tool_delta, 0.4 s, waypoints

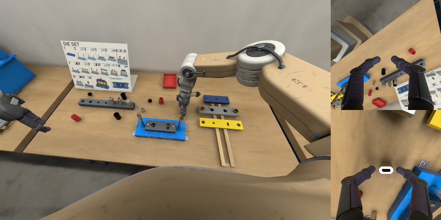R 100 566 378, 0 100 0, 16 0 -99, 49, tips 0 -33 146, 0 33 146. L -438 361 173, 0 100 0, -81 0 59, 24, tips 0 20 146, 0 -20 147. Base. Head -9 56. Camera 596, 0 83 55, 100 0 0

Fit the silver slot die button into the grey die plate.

R500500500500500500491t500504500i500496500 L500500500500500500501t500500500i500499500 B500500500
